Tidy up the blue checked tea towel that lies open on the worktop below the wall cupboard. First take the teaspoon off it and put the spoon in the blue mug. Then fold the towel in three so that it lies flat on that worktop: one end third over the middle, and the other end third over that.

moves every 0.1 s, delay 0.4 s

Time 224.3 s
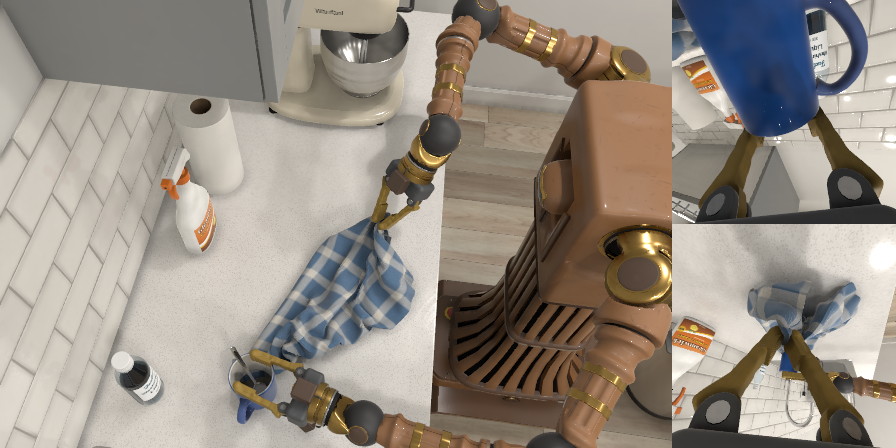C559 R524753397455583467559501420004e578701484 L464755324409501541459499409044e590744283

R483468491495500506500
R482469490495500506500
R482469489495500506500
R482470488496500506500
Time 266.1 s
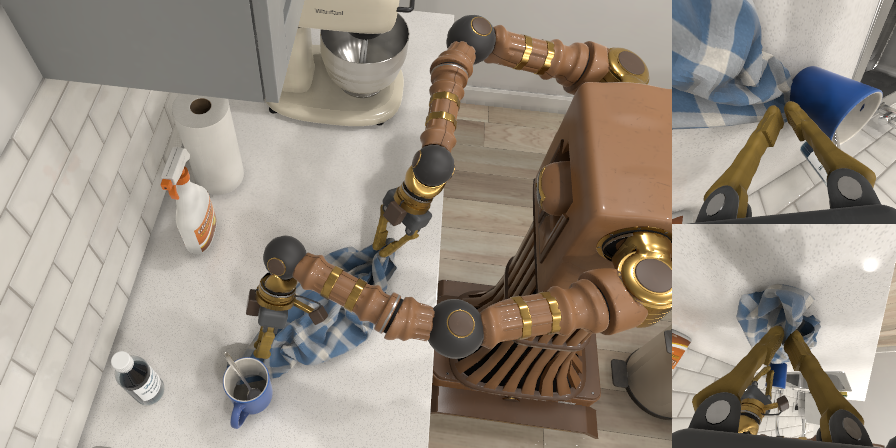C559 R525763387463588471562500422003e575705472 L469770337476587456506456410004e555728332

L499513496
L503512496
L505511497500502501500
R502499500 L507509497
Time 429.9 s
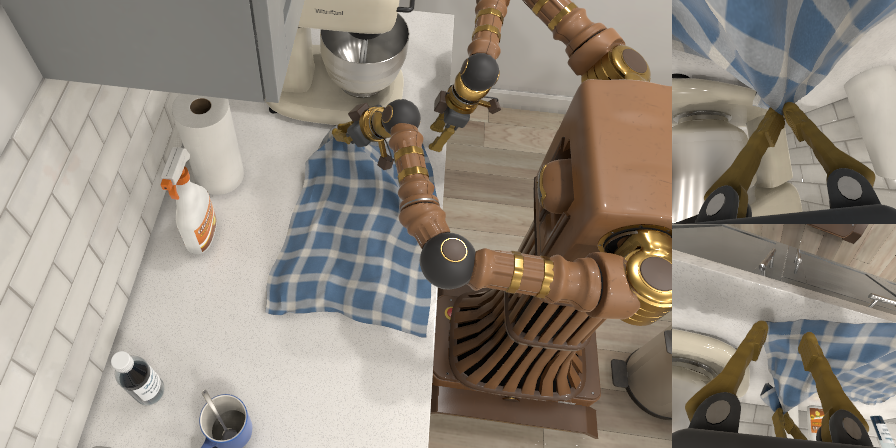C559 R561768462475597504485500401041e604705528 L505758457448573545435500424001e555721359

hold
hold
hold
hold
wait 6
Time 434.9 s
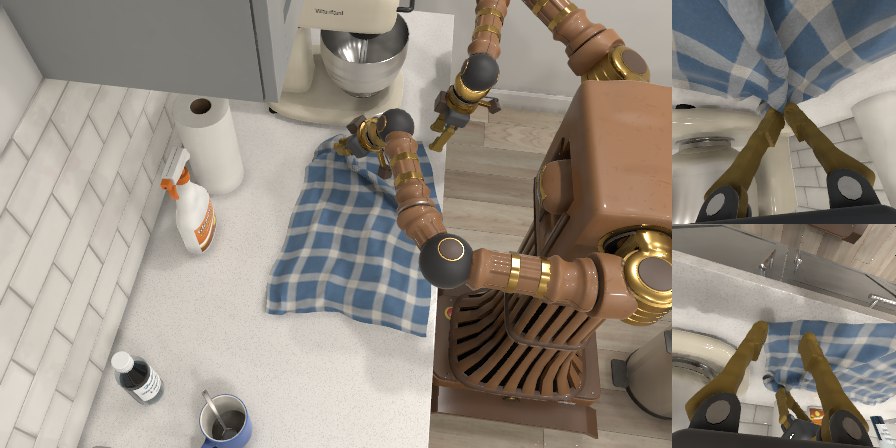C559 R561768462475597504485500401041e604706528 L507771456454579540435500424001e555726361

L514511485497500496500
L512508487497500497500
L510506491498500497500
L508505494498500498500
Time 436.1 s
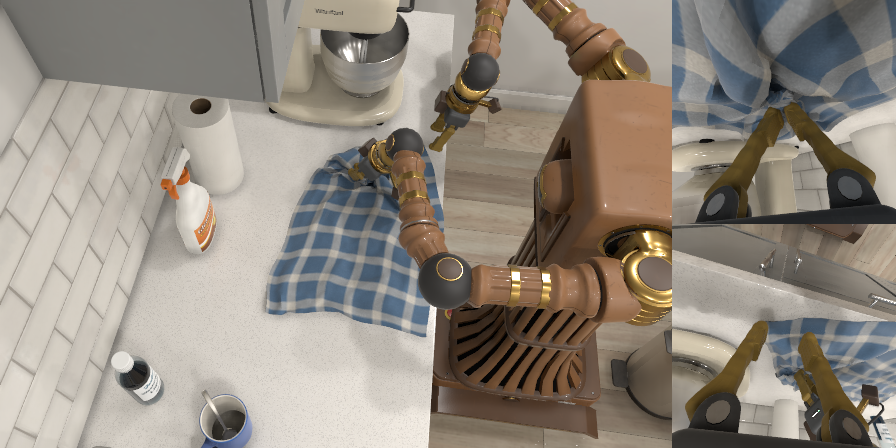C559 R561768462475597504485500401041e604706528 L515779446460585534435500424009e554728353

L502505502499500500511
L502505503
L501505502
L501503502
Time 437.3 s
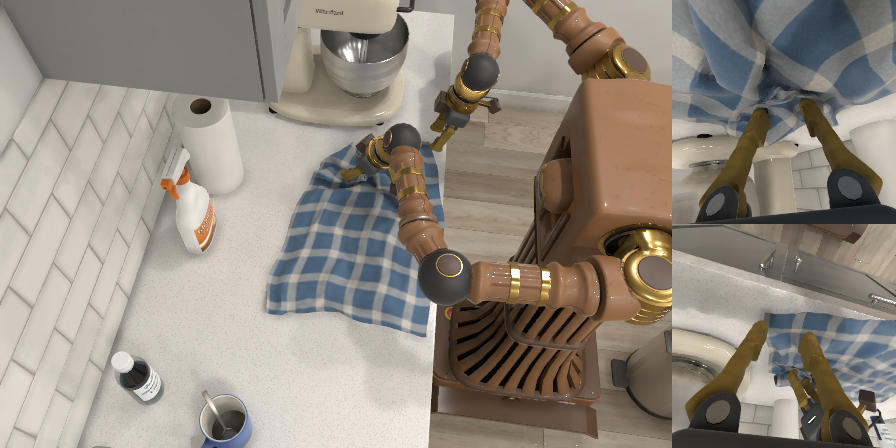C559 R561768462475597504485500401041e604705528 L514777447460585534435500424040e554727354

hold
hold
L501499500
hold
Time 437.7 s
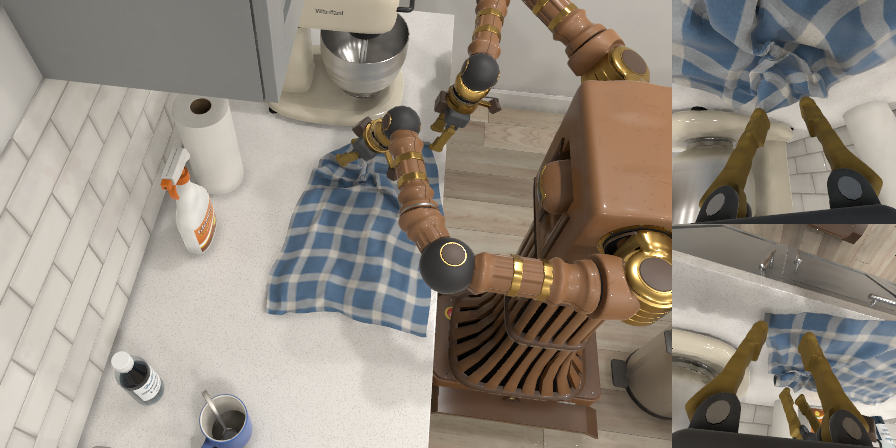C559 R561768462475597504485500401041e604706528 L510766451457583535437500422040e554722358

hold
hold
L502498500501499500500
L502497502501498500500
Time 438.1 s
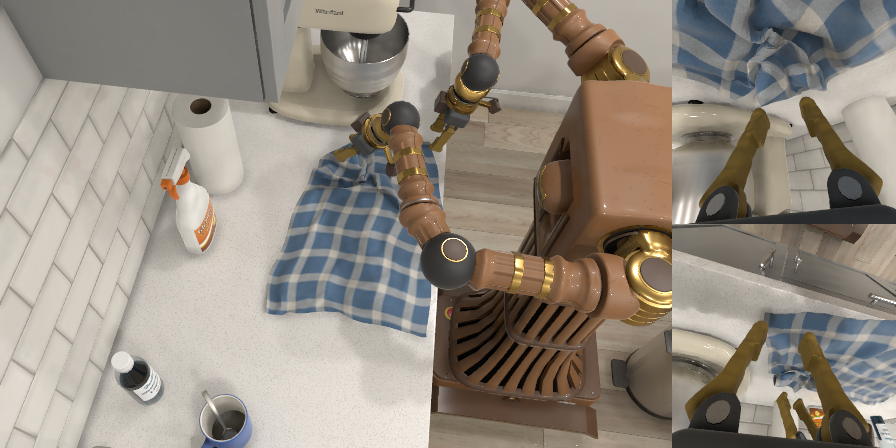C559 R561768462475597504485500401041e604706528 L510765452456583535438500422040e555721359

L501496504500495500500
L501494506500493500503
L501494507500492500503
L501493508500491500503
L501494508500490500495
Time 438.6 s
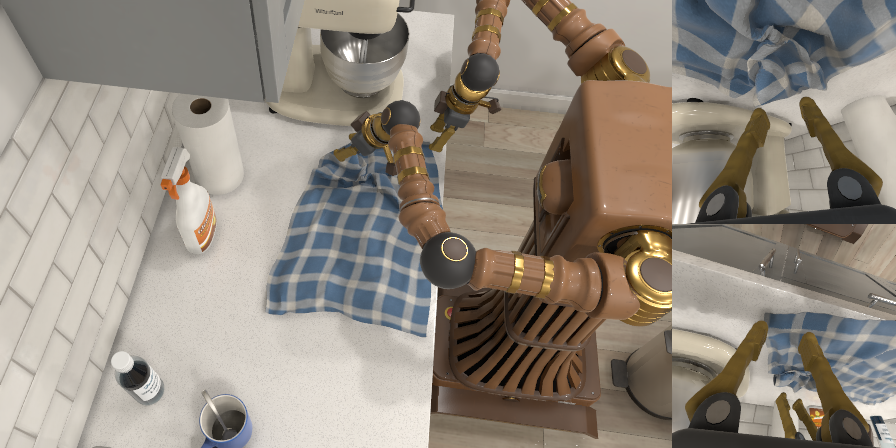C559 R561768461475597504485500401041e604706528 L510764452456583535439500421040e555721359

L501495508500489500500
L500497507500489500500e506506524
L500498507500489501500e506508525
L500501506500489501500
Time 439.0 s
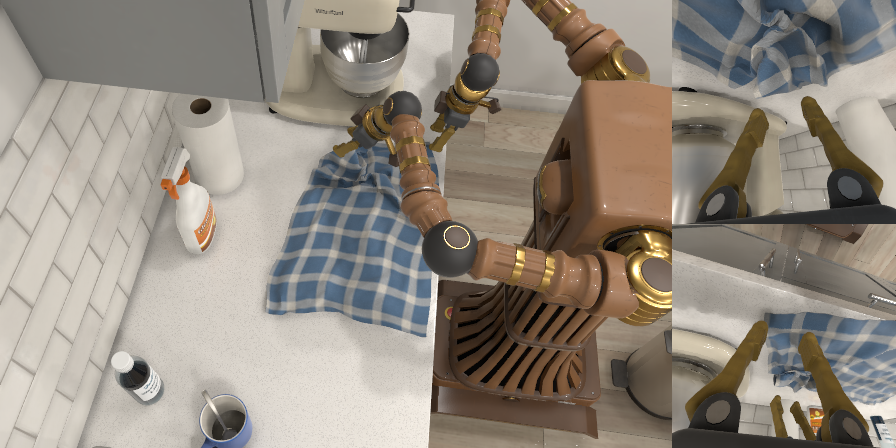C559 R561768461475597504485500401041e604706528 L509763455453583530446500416043e556719364

L500503506500489500500
L500508505500490500500
L499511504500490500503
L499515503500491500503
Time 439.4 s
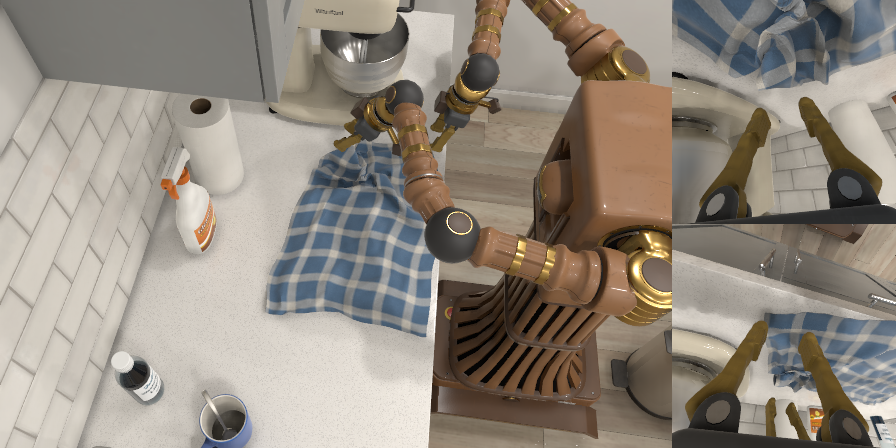C559 R561768462475597504485500401041e604706528 L508762457449583524457500409038e557718370

L500518503500493500494
L501519502
L501519502
L501516501500500500504
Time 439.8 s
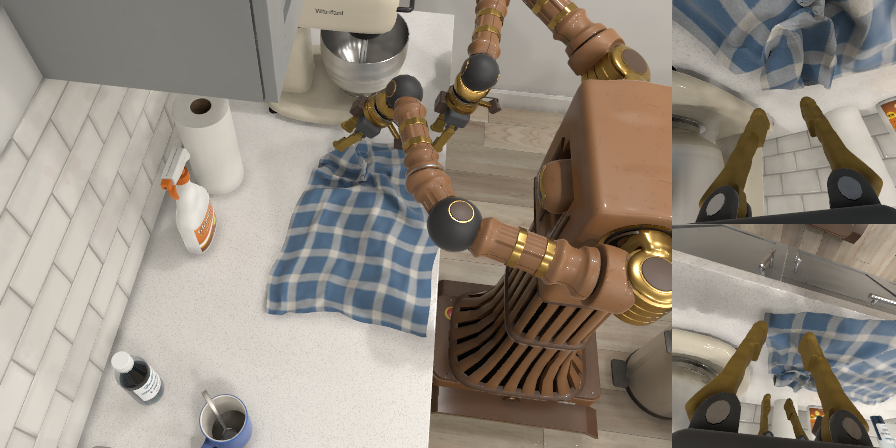C559 R561768462475597504485500401041e604705528 L507765459447583518468500405041e559719375

L501513501500500500490
L500507500500500500488
L500503500500500500490
hold
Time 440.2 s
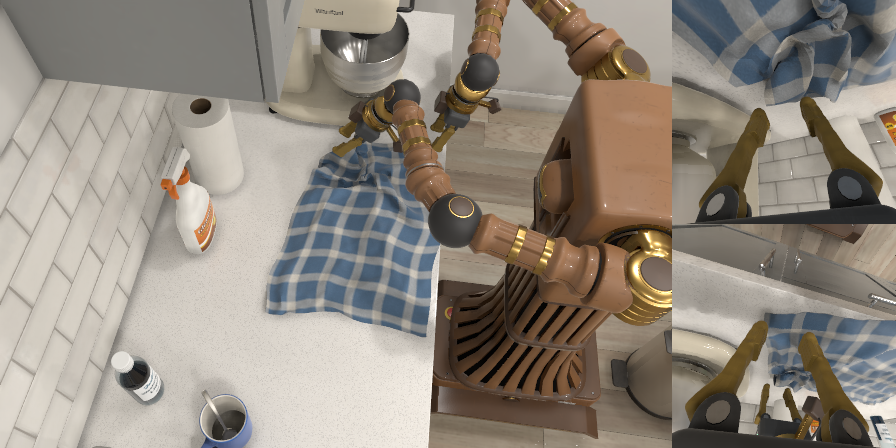C559 R561768462475597504485500401041e604705528 L507771460446583515473500404041e560722379

L501499500500500500492
hold
L501499499500500500495
hold
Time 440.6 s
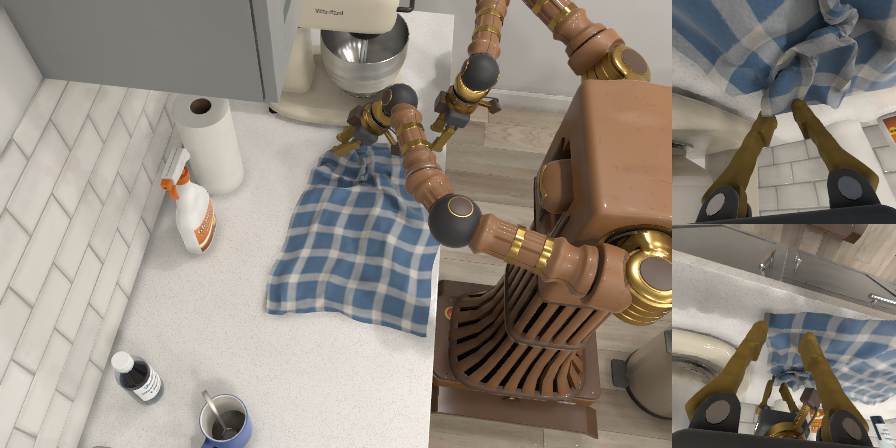C559 R561768462475597504485500401041e604705528 L506774461446583515473500404021e560723380

L501499499500500500495
L501499499
hold
hold
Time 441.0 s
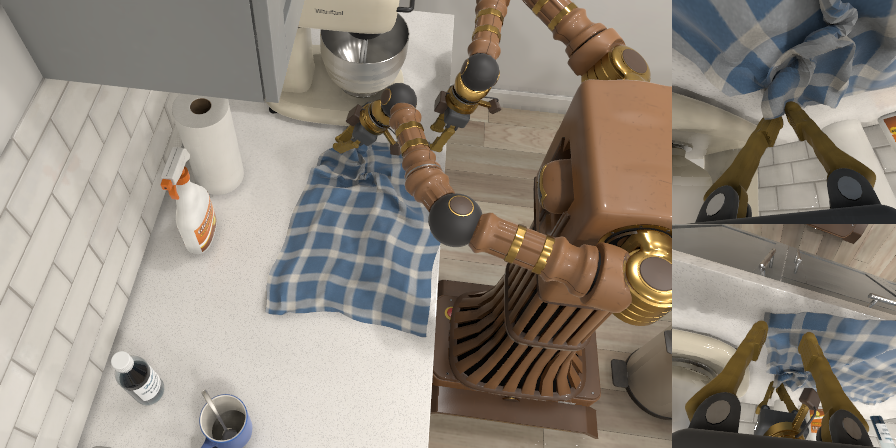C559 R561768462475597504485500401041e604705528 L506774461446583515473500404005e560723380

L502498499
Le503510507
L502498499501500500500
L502499498507500499500
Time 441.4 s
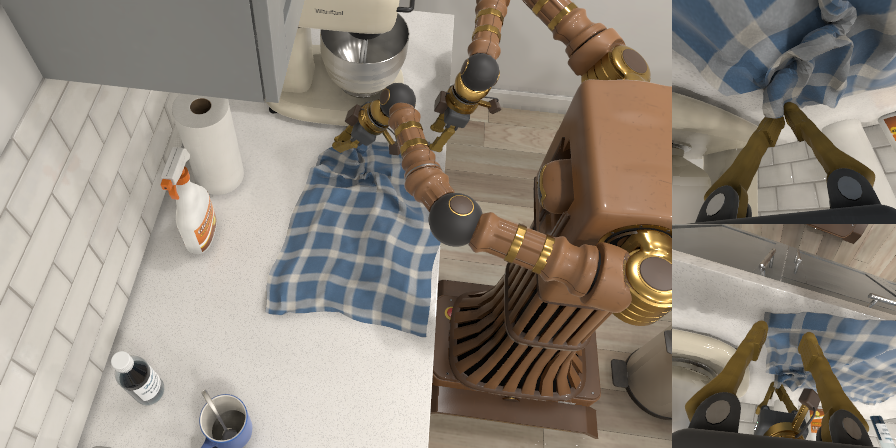C559 R561768462475597504485500401041e604705528 L505774461446583515473500404001e560724380

L502499498514500499500
L503499499519500498500e491519476
L503499500520500497500e492522475
L503500500521501497500e493524475
L502502500521501497500e495525475
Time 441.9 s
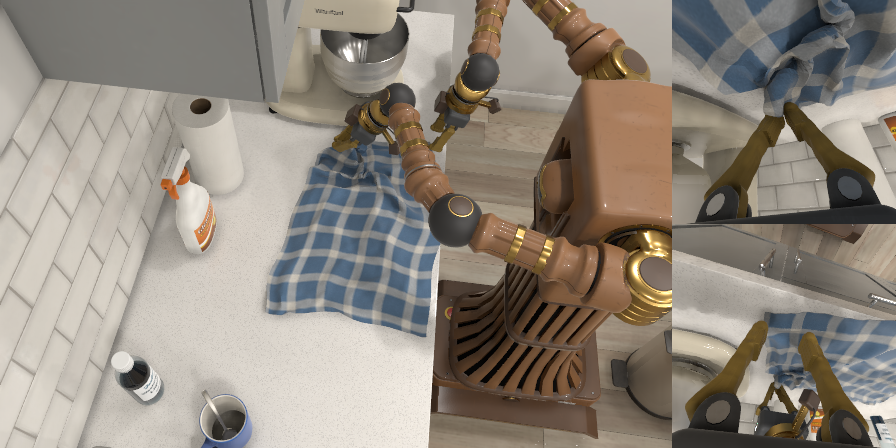C559 R561768462475597504485500401041e604705528 L505774461446583517473502404001e560724380

L502503501519500497500e497523481
L503507502514500498500e500522489
L503507503506500499500
L503505502498500501500
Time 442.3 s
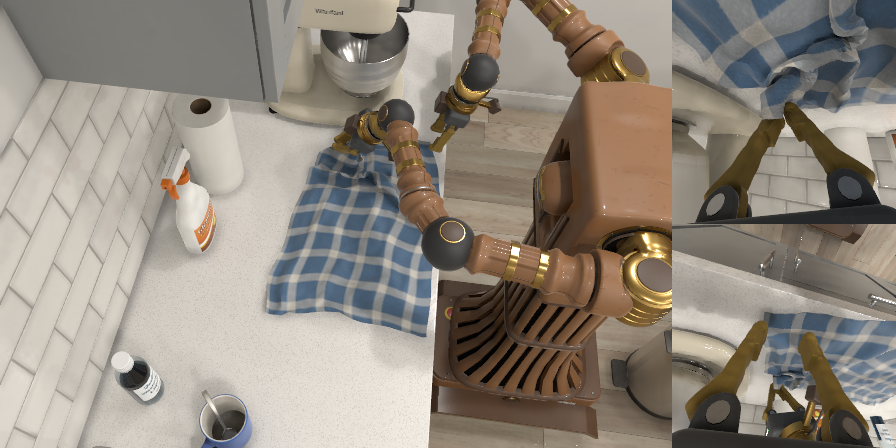C559 R561768462475597504485500401041e604706528 L505774461449579534474523406001e556729369

L503506501490500501500
L503505501484500502500
L503505501480500503500
L504504501477500504500
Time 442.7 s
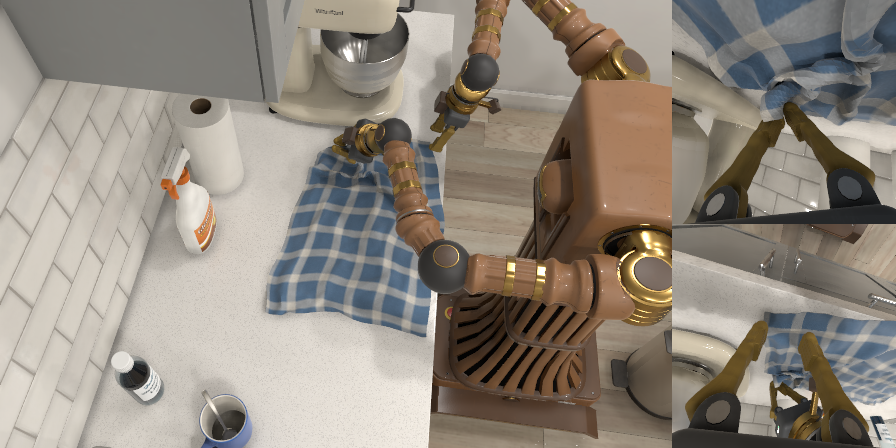C559 R561768462475597504485500401041e604705528 L505776462451573547474540412001e555734363

L504504500477500503500
L504504500479500503500
L504504500485500502500e515505535
L503503500492500501515
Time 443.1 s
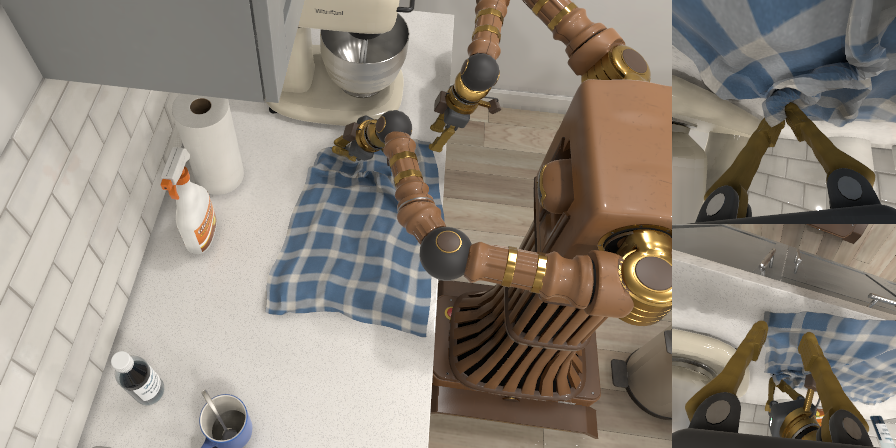C559 R561768462475597504485500401041e604705528 L505778463449578537474526407001e557731369

L503502501497500500507
L503502503499500500509
L503502504
L504502504500500500512
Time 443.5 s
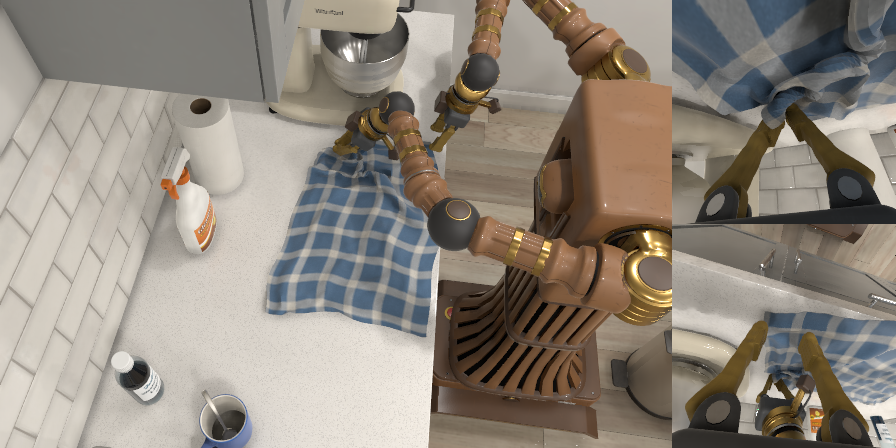C559 R561768462475597504485500401041e604705528 L505779463446582518473503404001e561727381

L504502505
L504503505500500500507
L504503505
L503504504500500500508
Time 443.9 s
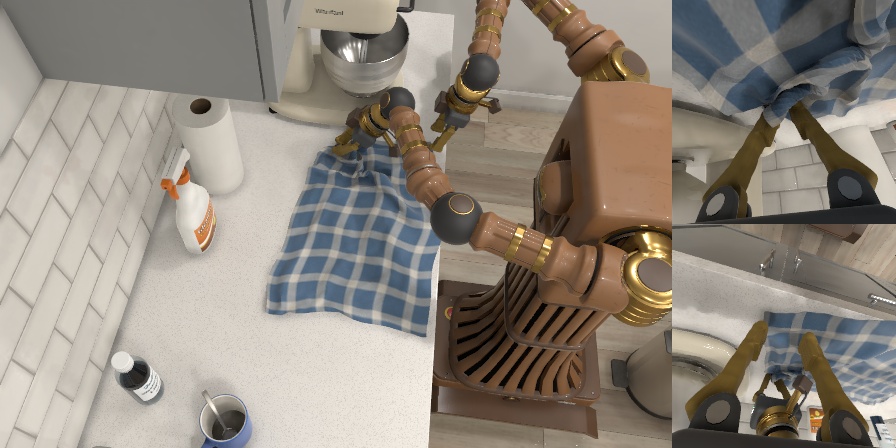C559 R561768461475597504485500401041e604706528 L505779464446583515473500404014e562727384

L503504504
L504504504500500499507
L504504504
L504504504
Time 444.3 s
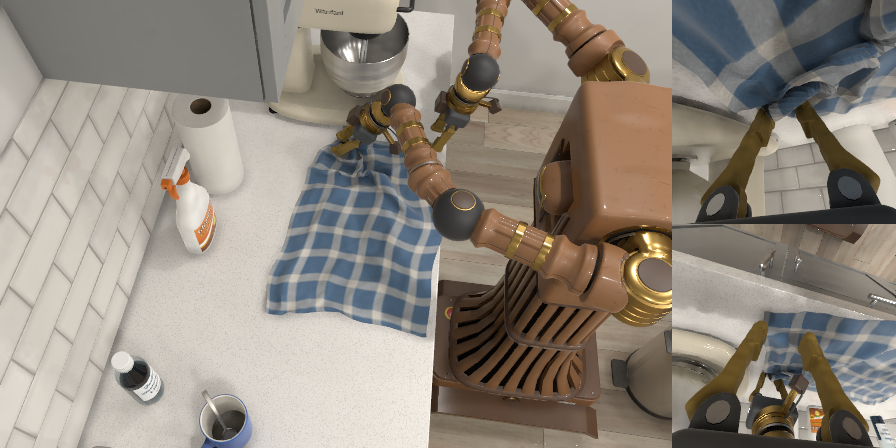C559 R561768461475597504485500401041e604706528 L506779466446582515473500404027e563727386

hold
L504502501
L503498500
L503493499500501500500
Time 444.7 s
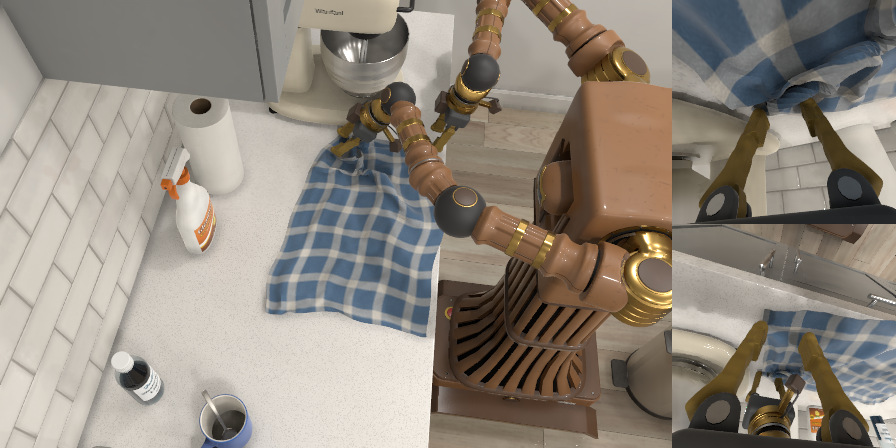C559 R561768461475597504485500401041e604706528 L506779467446583515473500404041e564727387

L503486498500503500500
L504478496500506501500
L503474494500510500500
L503476494500512500500
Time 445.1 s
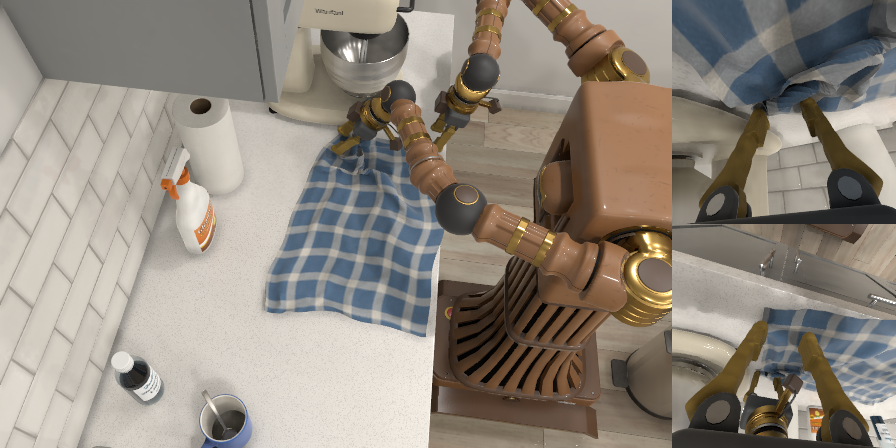C559 R561768461475597504485500401041e604706528 L506779468446583515473500404042e564727388

L503482496500510500500e497502495
hold
hold
hold
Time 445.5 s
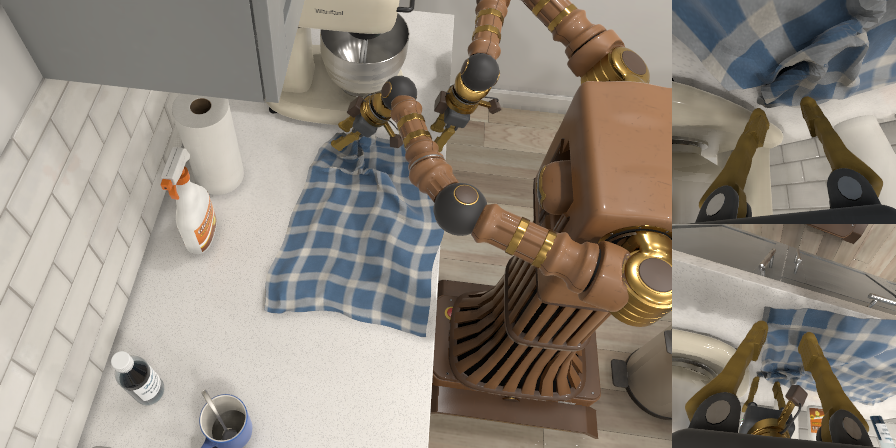C559 R561768462475597504485500401041e604706528 L506773468447583518468500405042e563724386

hold
hold
R500500500500499501503 L502500499500501500503
R498501501500498502497 L501502500500501500496
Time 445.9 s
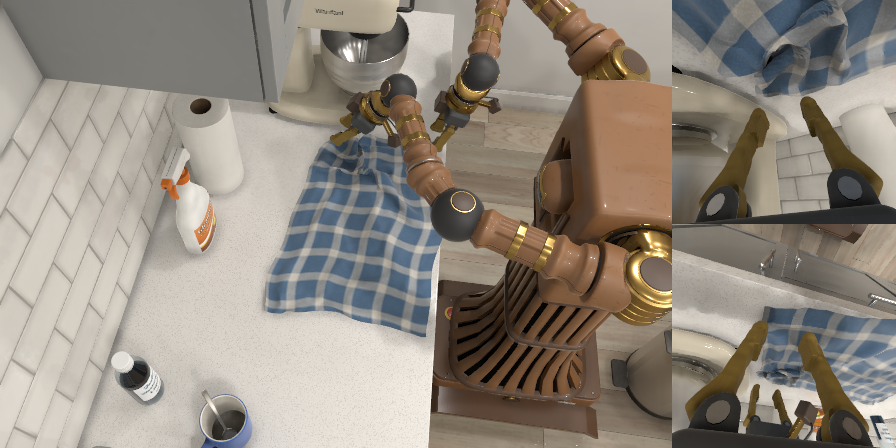C559 R561768462475597504485500401041e604705528 L506769467448583523460500408042e561723382

R496503502500497503500 L500505501500503500500
R494504503501496504494 L500507502500504501493
R493506503501495505500 L499509502501505501500
R492508503501494506500 L499509503501505501500
R492509503500494506500 L499510502501504501500
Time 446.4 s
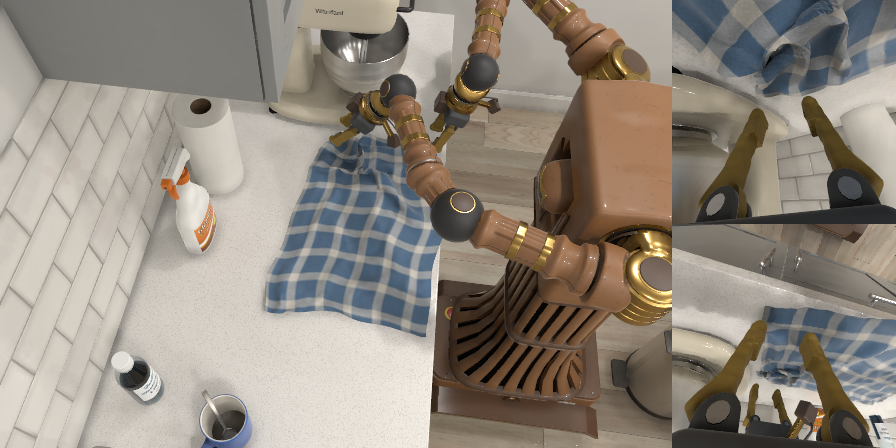C559 R560768462474597504486500401043e604706528 L506769467449583523459500409043e561723382

R492510503500494506500 L501510502500503501500
R493512503500495506500 L501510501500502501500
R494514502500496505497 L501510500500501500503
R495517502 L500511500500501500503
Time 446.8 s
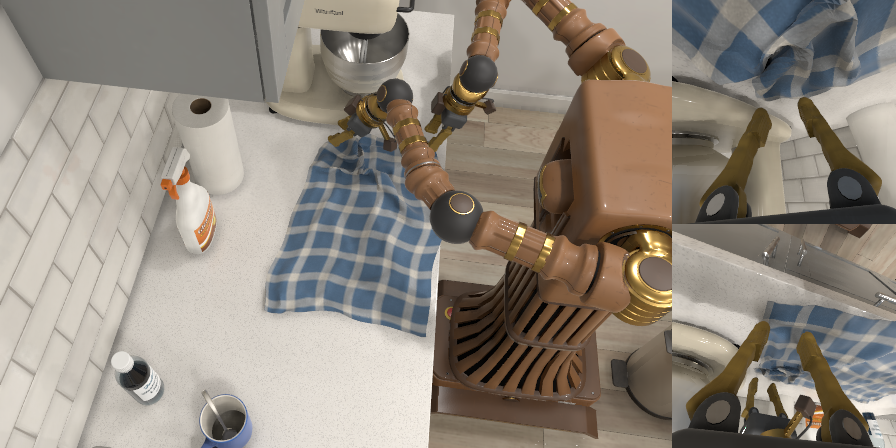C559 R558770463469595503492500400037e605707529 L505772468449582526455500411036e561725382

R496518501500498502500 L501511500500500500494
R498516501 L502509500
R499512501500500501496 L502506500500500500496
R500507500
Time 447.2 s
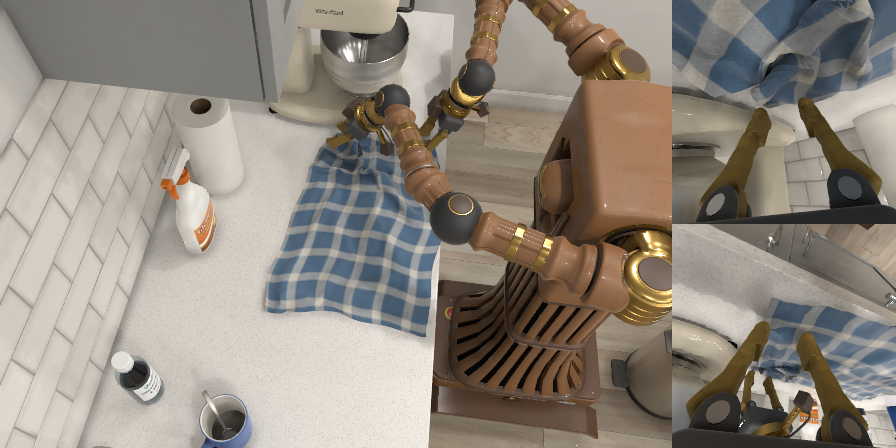C559 R554775464463593501498500400034e606710531 L504776469449582527452500412039e561727383

R501504499500500500495 L502503497500500500495
R501504498500500499500
R502503498500500499496 L501503496500500500496
R502503497 L501503496
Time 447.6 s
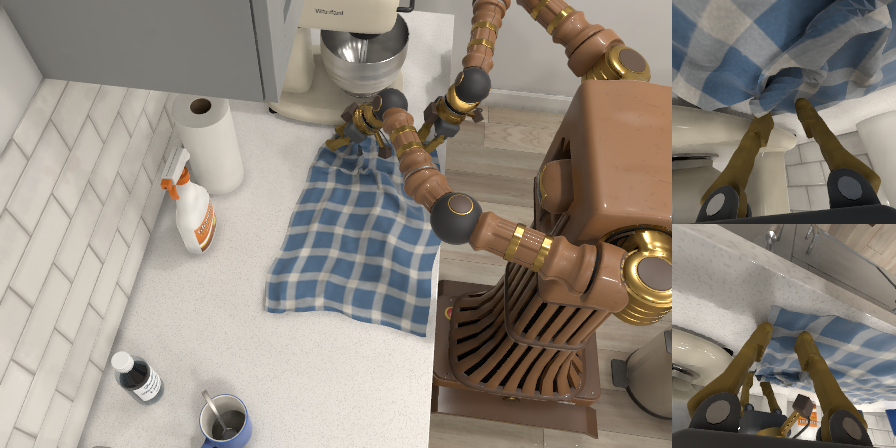C559 R553780464461592500499500400030e606713531 L504779470449582528452500412029e562728384

R502503497500500499496 L501503496499500500496
L501503496
R502502497500500499496 L501502496499500500496
L501502495
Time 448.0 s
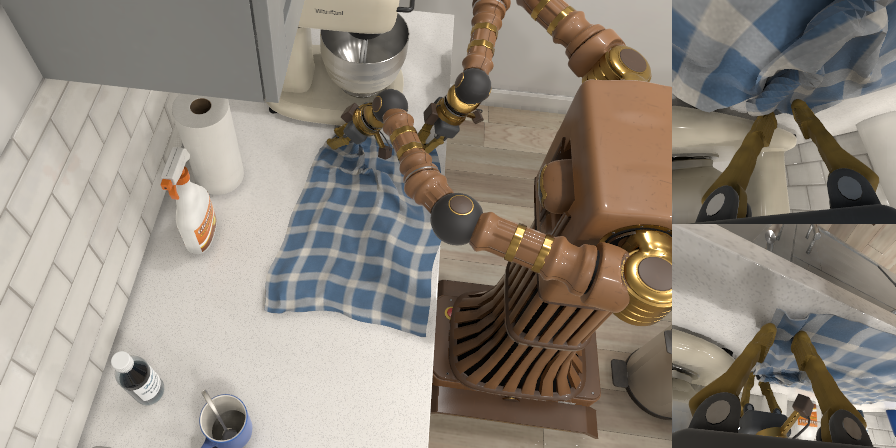C559 R553780464461592501499500400021e605713531 L504779470449581528452501412020e562728384

R501502497500500500497 L501502495500500500497
R501502497 L501502495
R502502497500500500497e493508496 L501501496500500500497
R502502497 L501501496
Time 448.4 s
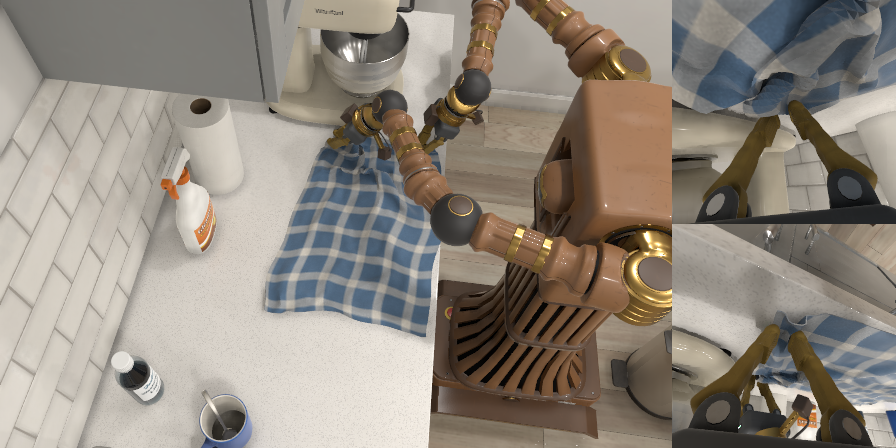C559 R553780464462592501499501400013e604713530 L503779469449581528452500412012e562728383

R502501497
R502501497499500500495 L501501497
R501501497 L501500497
hold
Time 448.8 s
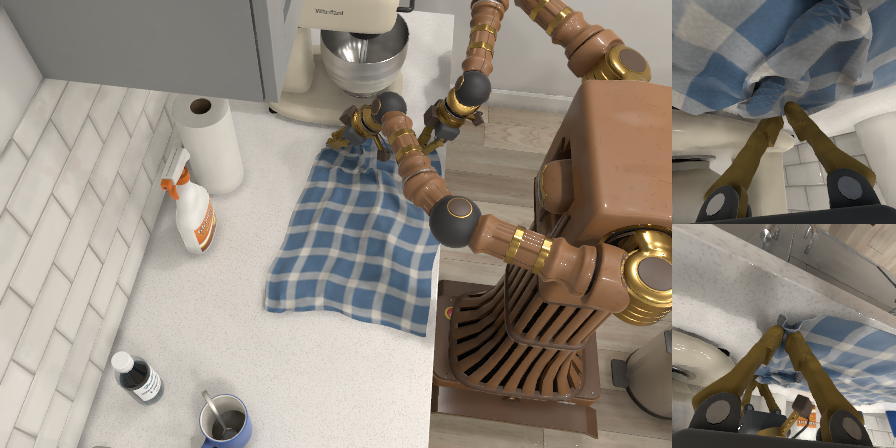C559 R553780463461592501499501400002e604713530 L503780468449581528452500412002e561728382

R501500498
hold
hold
R502500499
